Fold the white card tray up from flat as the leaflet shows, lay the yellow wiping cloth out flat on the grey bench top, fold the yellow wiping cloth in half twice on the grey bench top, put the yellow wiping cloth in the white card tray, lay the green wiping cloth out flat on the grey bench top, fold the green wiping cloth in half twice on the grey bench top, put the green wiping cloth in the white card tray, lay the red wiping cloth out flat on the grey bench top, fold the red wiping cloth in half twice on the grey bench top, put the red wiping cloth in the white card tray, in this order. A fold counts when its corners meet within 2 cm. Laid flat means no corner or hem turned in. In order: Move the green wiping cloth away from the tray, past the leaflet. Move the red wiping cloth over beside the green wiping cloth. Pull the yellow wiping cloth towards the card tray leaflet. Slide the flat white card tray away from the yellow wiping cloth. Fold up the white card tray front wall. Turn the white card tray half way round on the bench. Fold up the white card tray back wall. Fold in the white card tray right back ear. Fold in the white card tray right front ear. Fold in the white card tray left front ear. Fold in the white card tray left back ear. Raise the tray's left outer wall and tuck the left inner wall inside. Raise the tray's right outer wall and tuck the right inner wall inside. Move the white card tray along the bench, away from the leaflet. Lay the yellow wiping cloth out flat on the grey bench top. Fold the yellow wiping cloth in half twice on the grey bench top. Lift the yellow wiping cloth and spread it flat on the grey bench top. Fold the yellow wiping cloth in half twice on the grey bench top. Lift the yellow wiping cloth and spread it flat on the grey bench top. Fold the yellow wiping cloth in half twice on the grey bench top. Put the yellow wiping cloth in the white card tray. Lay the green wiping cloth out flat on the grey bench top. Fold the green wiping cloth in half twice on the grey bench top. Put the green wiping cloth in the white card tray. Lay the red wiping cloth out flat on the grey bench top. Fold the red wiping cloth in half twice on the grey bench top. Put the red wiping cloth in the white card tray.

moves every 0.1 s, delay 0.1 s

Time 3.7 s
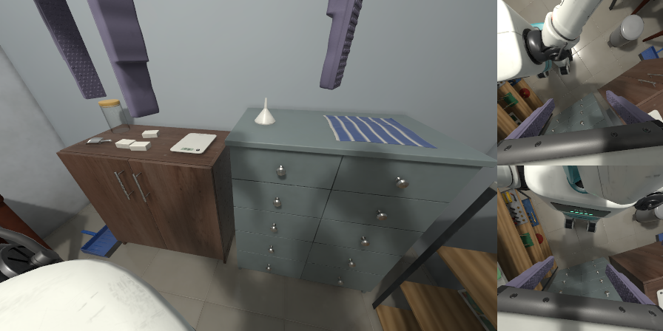C534 R532502274498600500420498560128e567473217 L464513294499600498420500560128e404480268 E537533

B501500503
B504500494
B510500485
B517500477
B523499468
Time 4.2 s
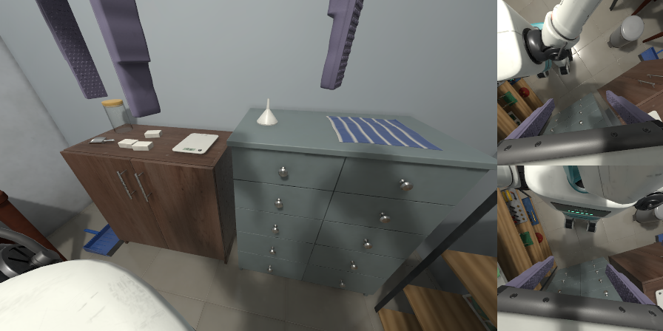C533 R532502274498600501420498560128e567473217 L464513294499600498420500560128e404480269 E537533

R501500500 B529499460
B534499452
R501500500 L501500501 B539498445
B544497439
L502500500 B548497433
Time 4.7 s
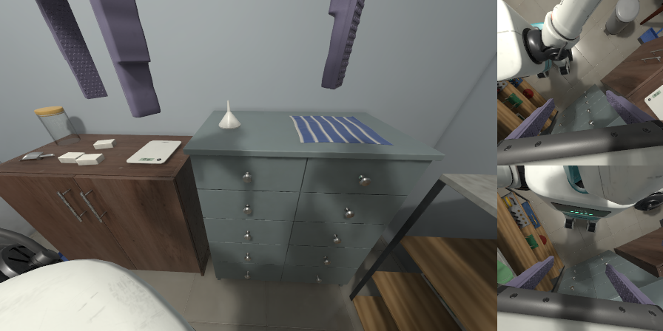C534 R532502274498600500420498560128e567473217 L464513294499600498420500560128e404480269 E537533

B551497428
R501500500 B553496424
B556496422
B557496420
B558496419
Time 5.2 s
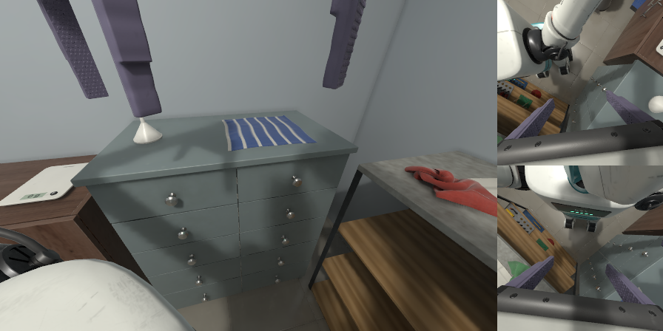C534 R532502274498600500420498560128e567473217 L464513294499600498420500560128e404480269 E537533

B557495418
B557495420
B555496422
B553497425
B550497429
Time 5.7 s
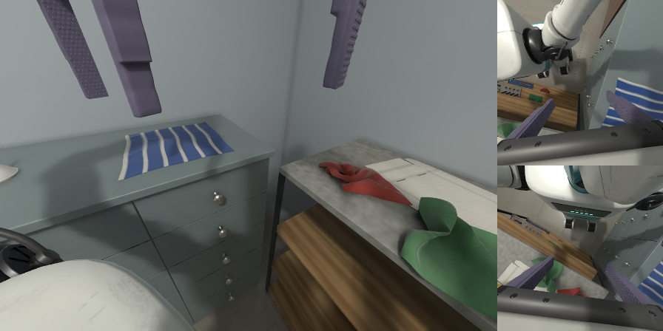C534 R532502274497600500420498560128e567473216 L464513294498600498420500560128e404480269 E537533

B547497434
B543497440
B538498447
B533499454
R499500500 B527499461
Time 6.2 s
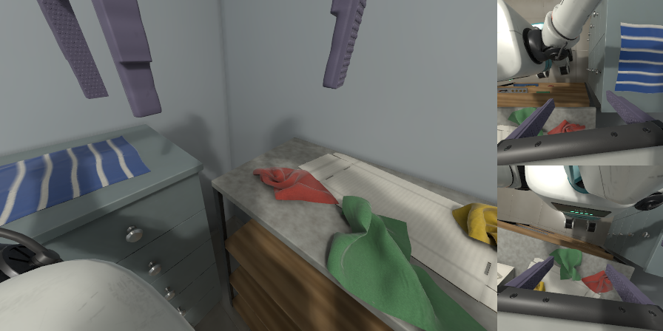C534 R532502274497600500420498560128e567473216 L464513294498600498420500560128e404480268 E537533

R499500500 B521499469
B515500478
B509500488
L498500499
hold
